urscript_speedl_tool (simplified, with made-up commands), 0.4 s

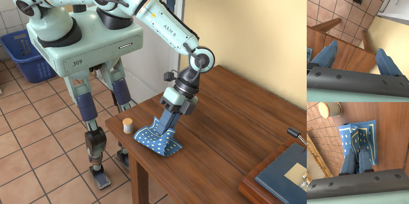R 31 548 535, -42 85 -32, 68 53 51, 13. L 31 355 905, 0 100 0, 60 0 80, 91. Camera 591, 0 64 77, 100 0 0

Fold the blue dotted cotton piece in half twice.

right: speedl(in_tool([0.000, 0.029, 0.020, 0.31, -0.01, -0.01]), a=5)
right: rq_move(235)
left: speedl(in_tool([0.000, 0.000, 0.000, 0.00, 0.00, 0.00]), a=5)
left: rq_move(7)
